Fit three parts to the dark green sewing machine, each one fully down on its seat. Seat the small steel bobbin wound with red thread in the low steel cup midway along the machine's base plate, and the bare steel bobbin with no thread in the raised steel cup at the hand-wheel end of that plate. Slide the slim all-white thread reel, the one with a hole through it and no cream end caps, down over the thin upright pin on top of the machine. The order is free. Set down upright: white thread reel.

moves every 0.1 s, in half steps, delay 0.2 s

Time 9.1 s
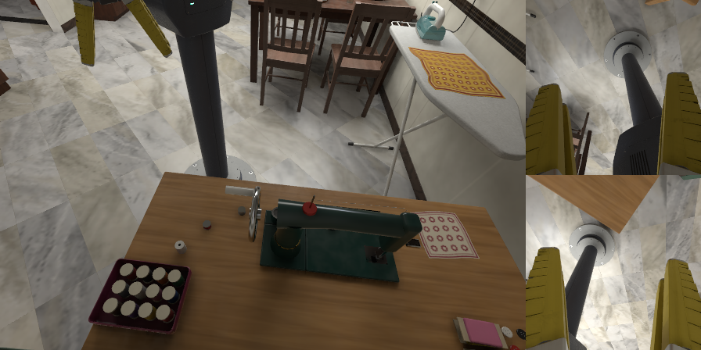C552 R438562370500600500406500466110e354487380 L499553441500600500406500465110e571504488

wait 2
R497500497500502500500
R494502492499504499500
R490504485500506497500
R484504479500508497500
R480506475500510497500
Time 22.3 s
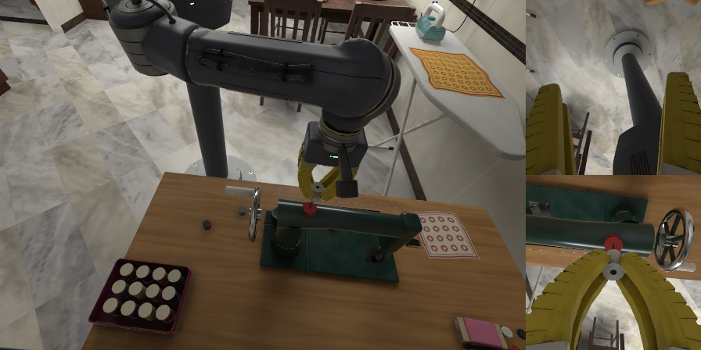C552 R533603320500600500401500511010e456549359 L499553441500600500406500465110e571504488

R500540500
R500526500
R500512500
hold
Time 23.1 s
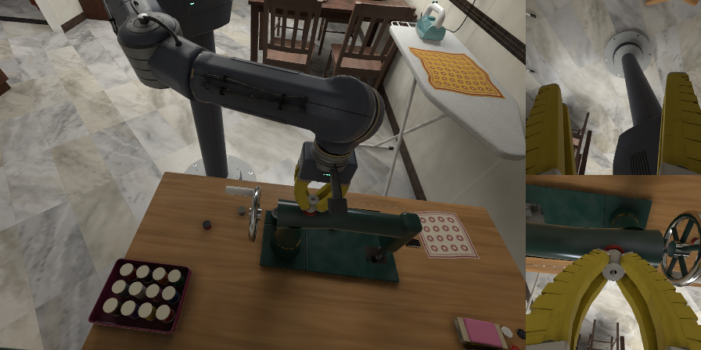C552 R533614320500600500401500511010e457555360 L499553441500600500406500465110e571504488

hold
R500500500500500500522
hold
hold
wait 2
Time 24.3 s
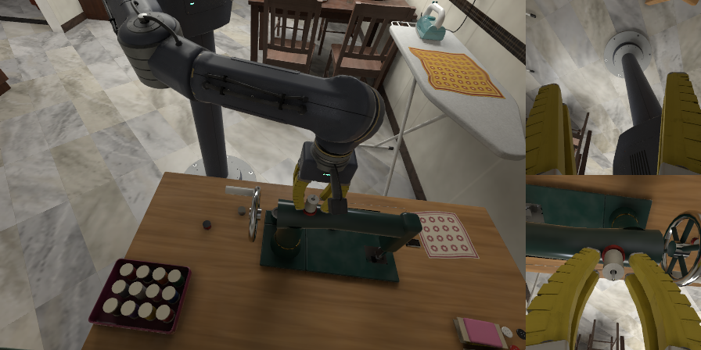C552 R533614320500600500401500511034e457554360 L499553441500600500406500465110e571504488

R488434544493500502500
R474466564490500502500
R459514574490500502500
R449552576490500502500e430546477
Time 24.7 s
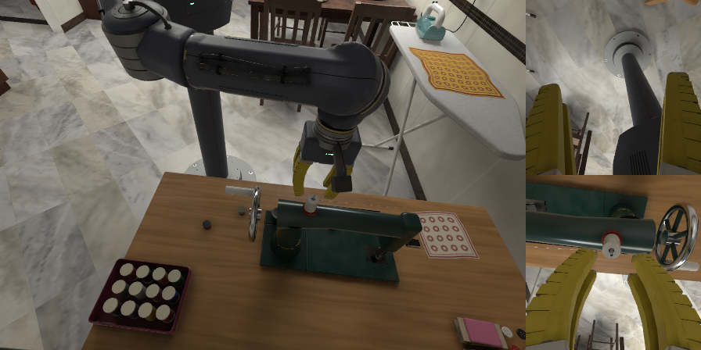C552 R532603325500600497401500511041e452549357 L499553441500600500406500465110e571504488

R445566569487500502500
R444578560486500503500
R446582553486500503500
R444586546487500502500e456534494
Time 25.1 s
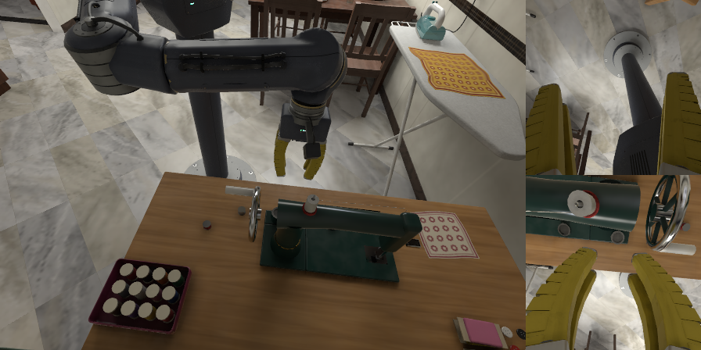C552 R523610340499599487401500511041e437556353 L499553441500600500406500465110e571504488

R444588541486500500500e459524494
R444590535486500500500e467518496
R445592531486500503500e474514498
R445592525487500502500e482512499
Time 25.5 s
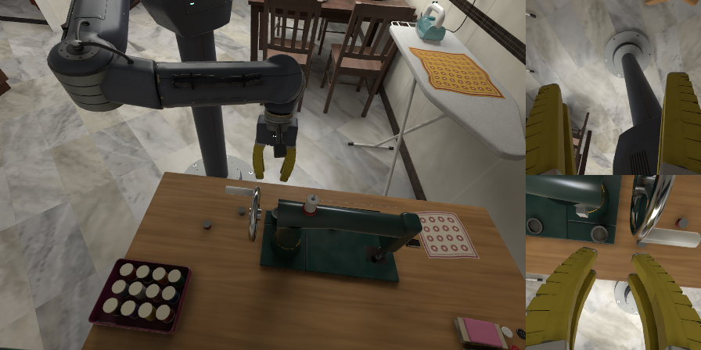C552 R511628350498597476401500511041e428563351 L499553441500600500406500465110e571504488

R447594518489500503500e483518500
R449594509490500502500e486524503
R455594501492500500500e489524503
R465574494
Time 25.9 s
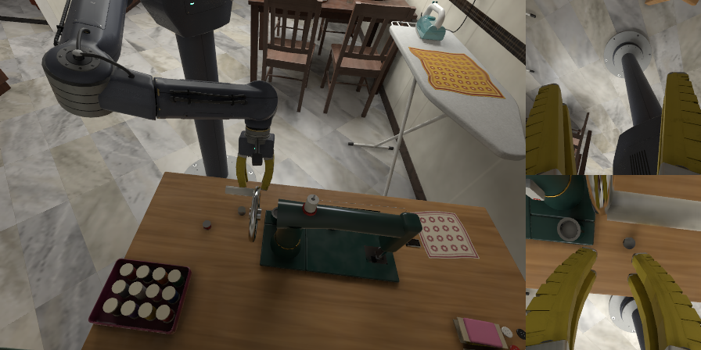C552 R500647355496594467401500511041e423566351 L499553441500600500406500465110e571504488

R479550488
R490526490500500500500
hold
hold
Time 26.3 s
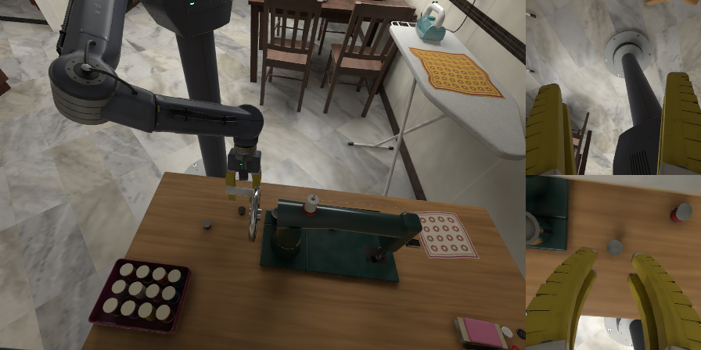C552 R493663354496593463401500511041e421571352 L499553441500600500406500465110e571504488

hold
R500508489500500500490
R498516476
R497524466
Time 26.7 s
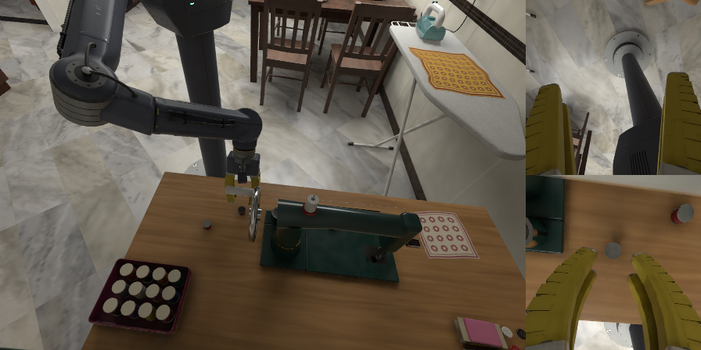C552 R492664354496593463401500511041e420572352 L499553441500600500406500465110e571504488

R497526466
R498524473
R500520483
R500512492
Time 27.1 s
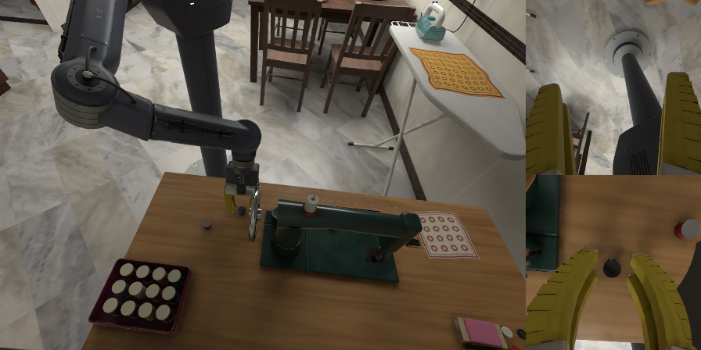C552 R492669348496593463401500511037e420574353 L499553441500600500406500465110e571504488

hold
hold
R500498500500500500483
hold
hold
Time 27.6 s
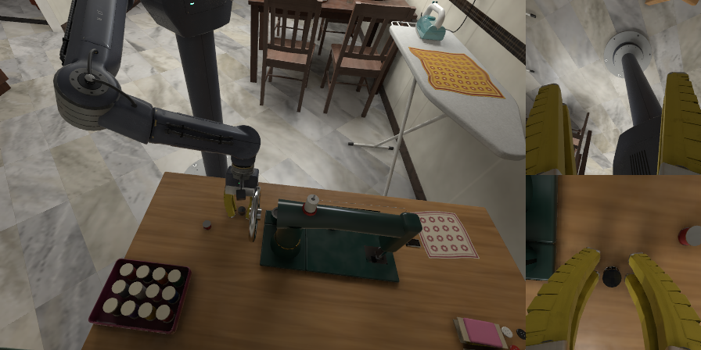C552 R491672345496593463401500511033e419575353 L499553441500600500406500465110e571504488

hold
hold
hold
hold
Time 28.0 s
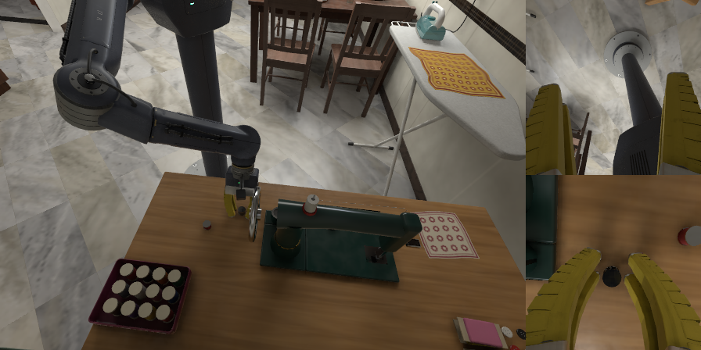C552 R491671345496593463401500511028e419575353 L499553441500600500406500465110e571504488

hold
R500502500500500500493
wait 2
R502484516
R503468531
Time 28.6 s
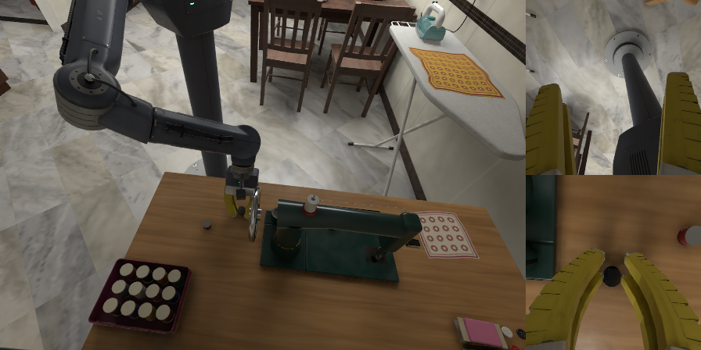C552 R491671345496593463401500511022e419575353 L499553441500600500406500465110e571504488

R505462541
R504468542
R502480527
hold
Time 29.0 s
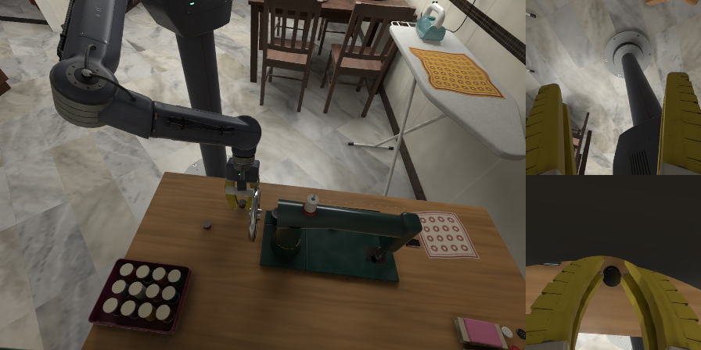C552 R492666351496593463401500511022e420573352 L499553441500600500406500465110e571504488

hold
hold
R516492498
R534484494500498500500
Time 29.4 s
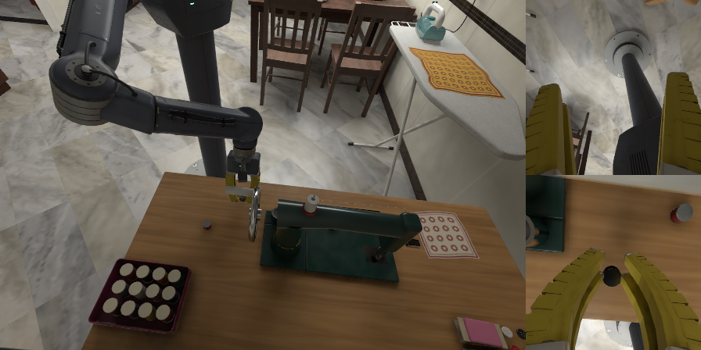C552 R492664354496593463401500511022e421571352 L499553441500600500406500465110e571504488

R562474490500488500500
R582468487500476500500
R589464483500468500500
R587464476499466499500
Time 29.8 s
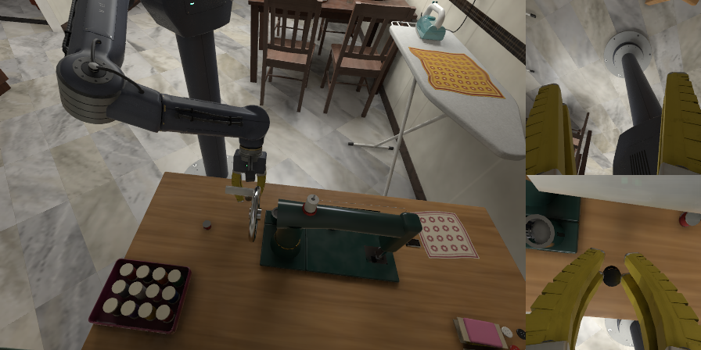C552 R499661353497593463400500508022e426570353 L499553441500600500406500465110e571504488

R577462461499468499500
R564464448499472499500
R536482448501482499500
R512500462501492499500
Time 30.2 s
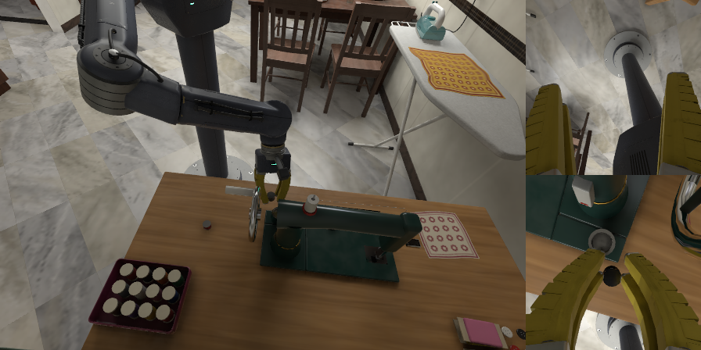C552 R517653347505593463401499485022e436565354 L499553441500600500406500465110e571503488

R500508480
hold
hold
R500500500
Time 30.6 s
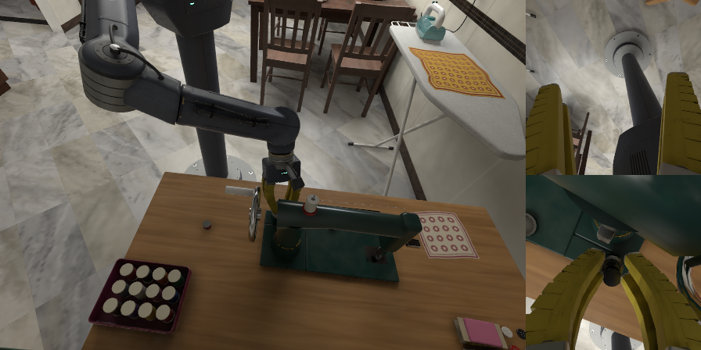C552 R521652339509593464403500476022e437564354 L499553441500600500406500465110e571503488

R501502499
R501516499
R499530499
R499536499
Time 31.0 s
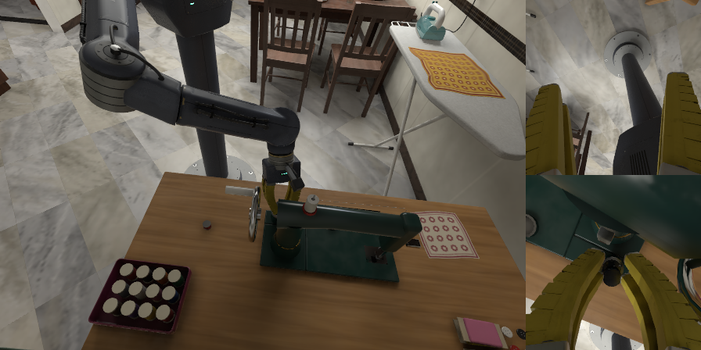C552 R522652339509593464403500476022e437564354 L499553441500600500406500465110e571504488

R500534500
R501528499
R500520500
R500512500
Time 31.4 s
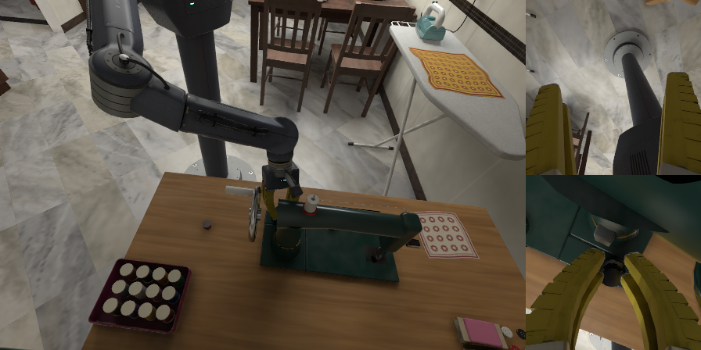C552 R522659339509593464403500476022e438568355 L499553441500600500406500465110e571504488

R500504500
hold
hold
R500500500500500500515
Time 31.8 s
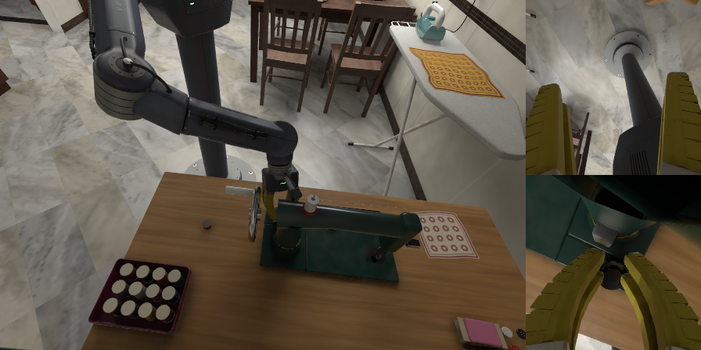C552 R522661339509593464403500476022e438570356 L499553441500600500406500465110e571504488

R500500500500500500510
hold
hold
hold
hold
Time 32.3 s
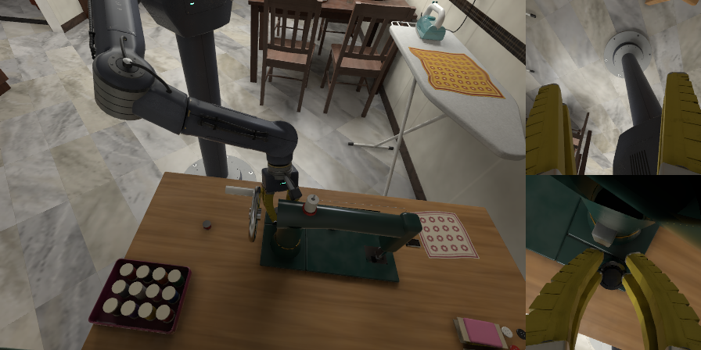C552 R522661339509593464403500476026e438570356 L499553441500600500406500465110e571504488

hold
hold
hold
hold
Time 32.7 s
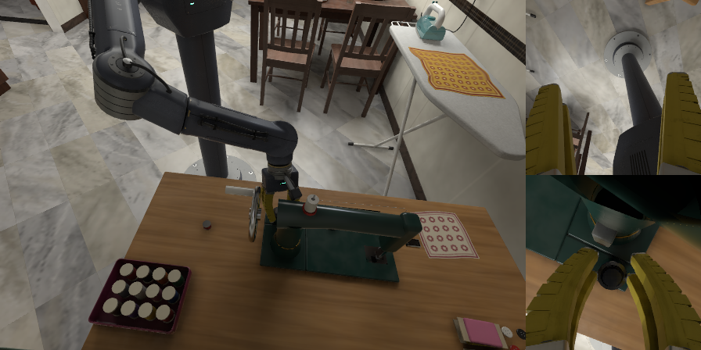C552 R522661339509593464403500476035e438570356 L499553441500600500406500465110e571504488

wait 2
R499486507500500500506e494498497
R495472520500498500500
R481466543500494500500
R461472560500490500500
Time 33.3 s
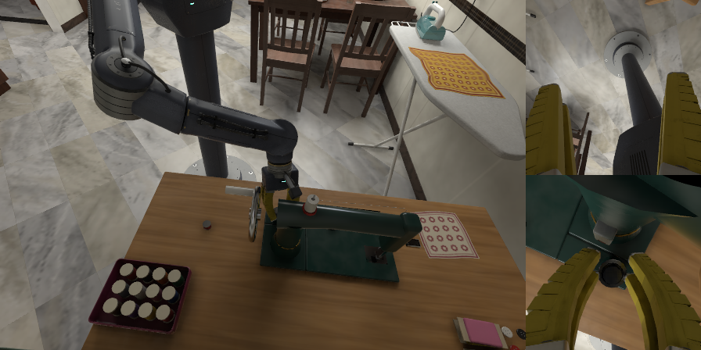C552 R521659340509593464403500476035e438570355 L499553441500600500406500465110e571504488

R436488558500488500500
R414502542500486500500
R401510521501482501500
R397510503501480501500
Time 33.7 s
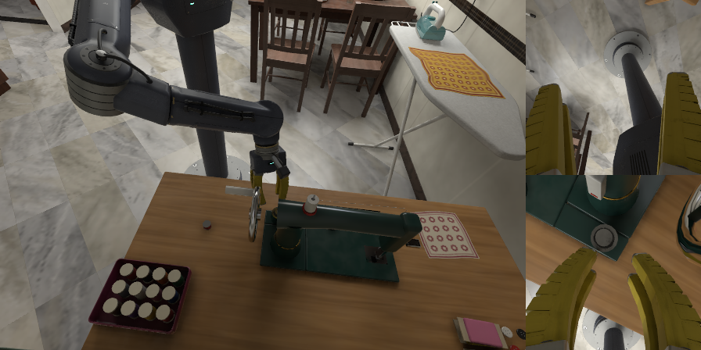C552 R512655351512593464405500469042e430566352 L499553441500600500406500465110e571504488

R397508486500480500500
R399510475500482500500
R402510463501482501500
R407510455501482501500
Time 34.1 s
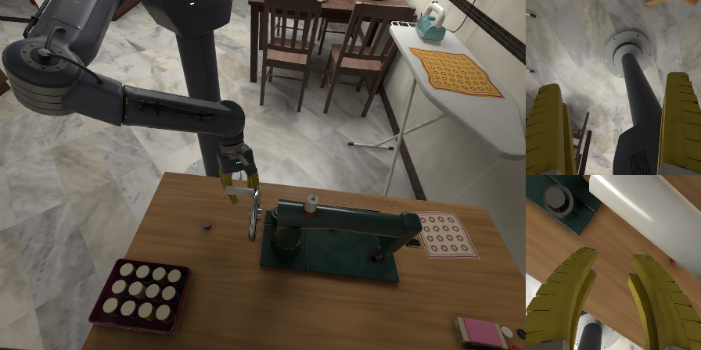C552 R493656352516593466409500458042e409564350 L499553441500600500406500465110e571504488

R414512448500486500500
R426516445500488500500
R450518451
R473518465
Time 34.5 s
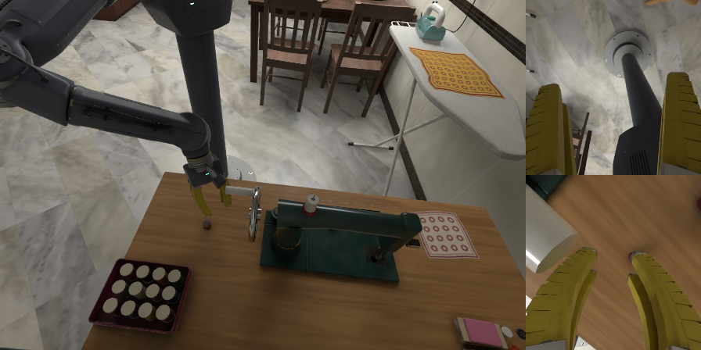C552 R472659342520593468416500446042e388561351 L499553441500600500406500465110e571504488

R490512482
hold
hold
hold
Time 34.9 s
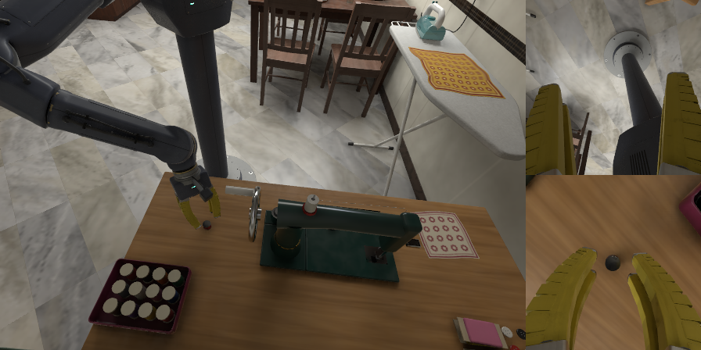C552 R466662335521593469417500444042e381561352 L499553441500600500406500465110e571504488

R503512497500500500490
R504524493
R507536490
R507538487
R504532490
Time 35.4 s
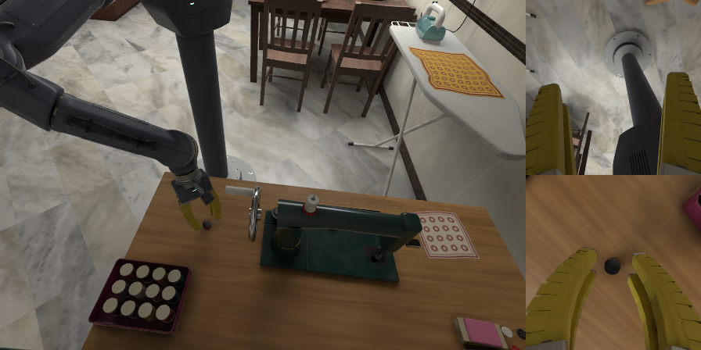C552 R467664335521593469417500444041e382562352 L499553441500600500406500465110e571504488

R503524494
R501512499
hold
hold
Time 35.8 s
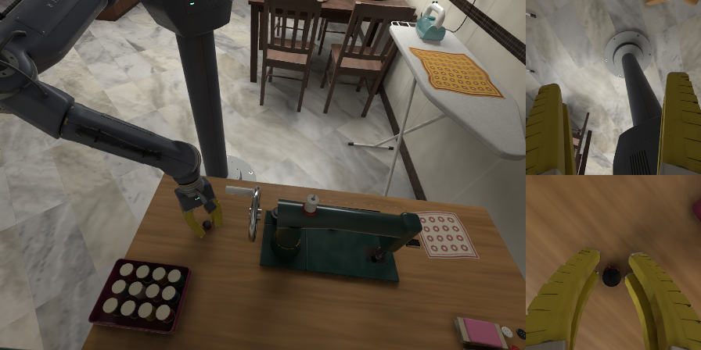C552 R468672333521593469417500444033e385566352 L499553441500600500406500465110e571503488

R500500500500500500482
hold
hold
hold
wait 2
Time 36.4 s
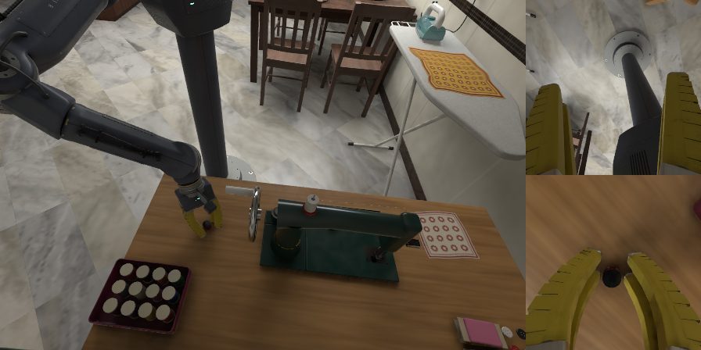C552 R468672333521593469417500444026e385566352 L499553441500600500406500465110e571504488

hold
hold
R496480504
R494460509
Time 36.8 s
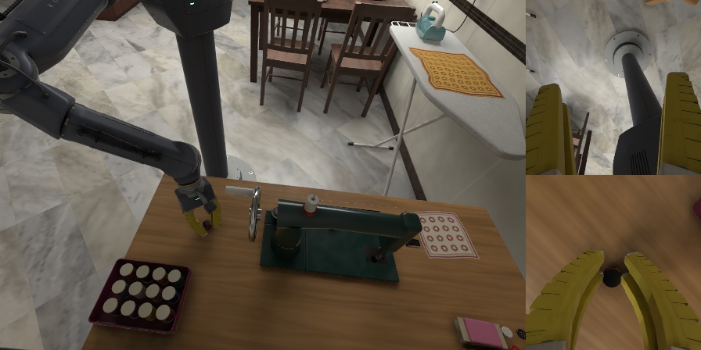C552 R468672333521593469417500444022e385566352 L499553441500600500406500465110e571504488

R492450511500500500504
R493454513
R492472509
R497488503
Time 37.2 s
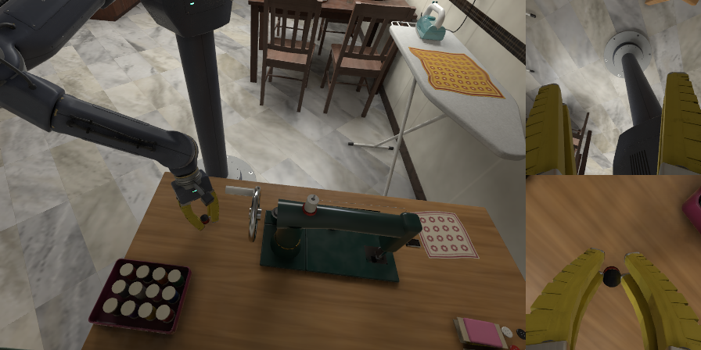C552 R466664335521593469417500444022e382563352 L499553441500600500406500465110e571504488

R500500500
hold
hold
hold
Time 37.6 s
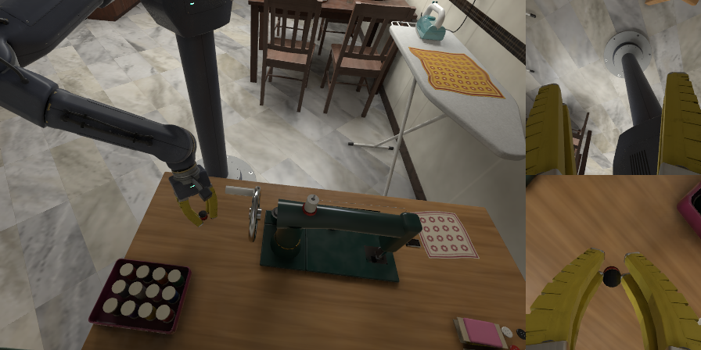C552 R466661335521593469417500444022e380561353 L499553441500600500406500465110e571504488

R512496511
R527492526
R550488546
R567488560
R582486559
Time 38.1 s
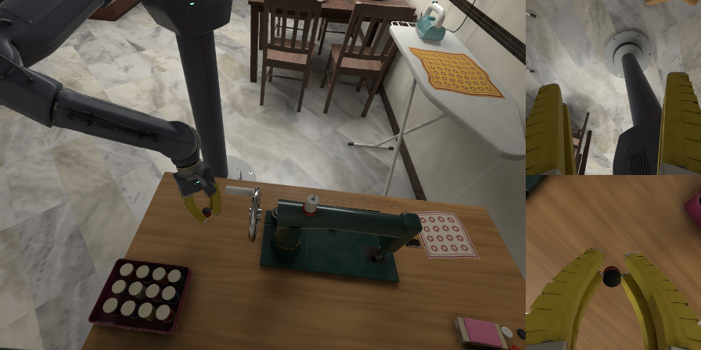C552 R470660339521593469417500444022e382561352 L499553441500600500406500465110e571504488

R591488555e595506491
R598488545
R602490535
R604492522
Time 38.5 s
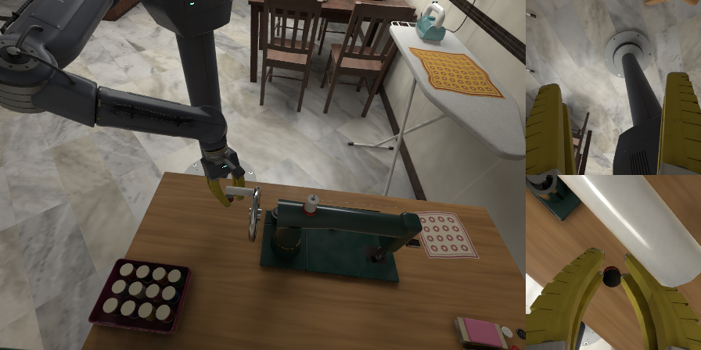C552 R487658351521593469417500444022e398563350 L499553441500600500406500465110e571503488

R606492511
R608492501
R607494493
R607496484
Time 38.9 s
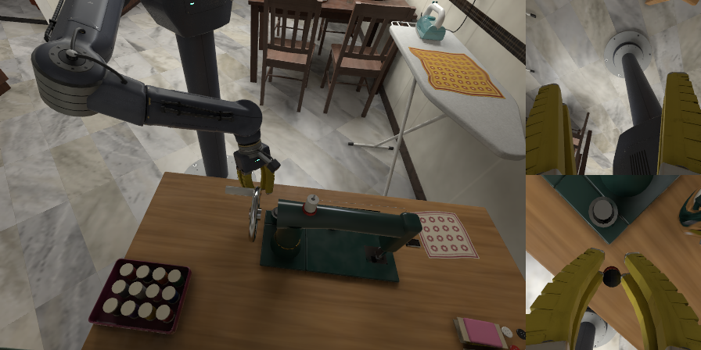C552 R509656354521593469417500444022e419564350 L499553441500600500406500465110e571503488

R606496477
R604498470
R603500466
R601502462
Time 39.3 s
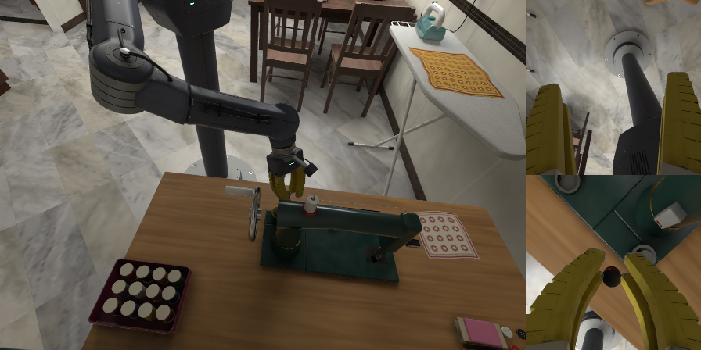C552 R532655350520593469417500445022e439566355 L499553441500600500406500465110e571503488

R597504457
R591508455
R586510455
R566514464
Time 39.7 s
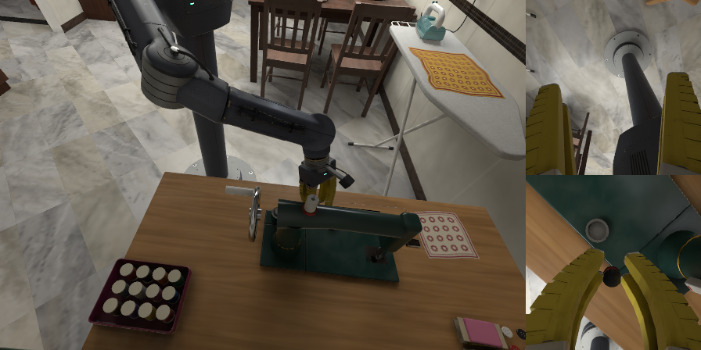C552 R552656342520593470417500445022e458568363 L499553441500600500406500465110e571503488

R542516474
R520514486
hold
hold
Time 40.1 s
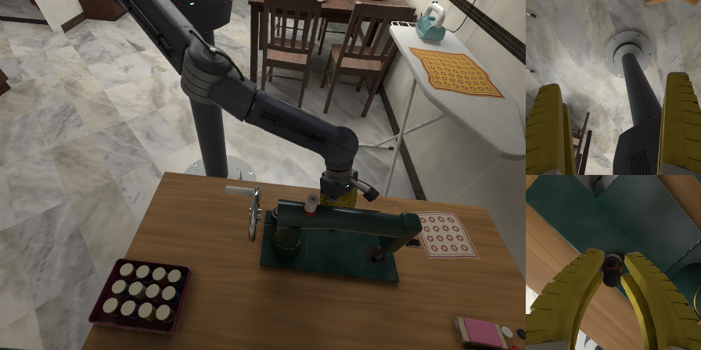C552 R565658335521593470417500444022e474573375 L499553441500600500406500465110e571503488

hold
R499516499
R499530496
R499538499
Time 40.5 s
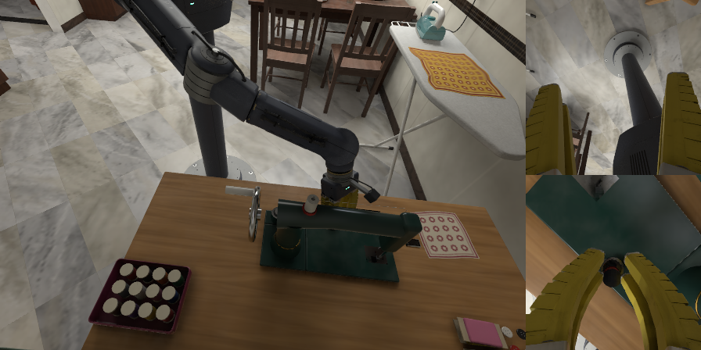C552 R565659335521593469417500444022e475574376 L499553441500600500406500465110e571504488

R500534497
R501528499
R500522500
hold
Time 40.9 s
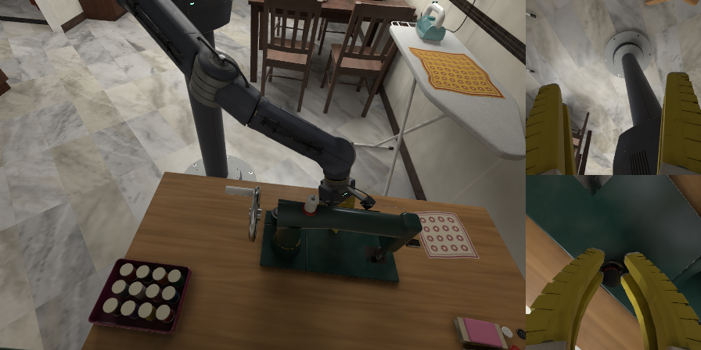C552 R565666334521593469417500444022e477579380 L499553441500600500406500465110e571504488

hold
R500500500
hold
R500500500500500500515
R500500500500500500509
hold
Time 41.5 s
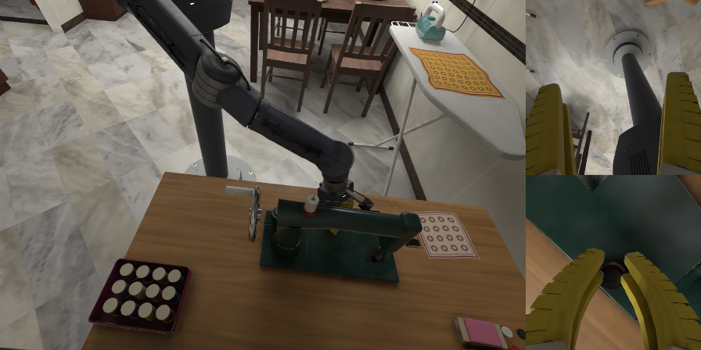C552 R565668334521593469417500444022e478581382 L499553441500600500406500465110e571504488

hold
hold
hold
hold
hold
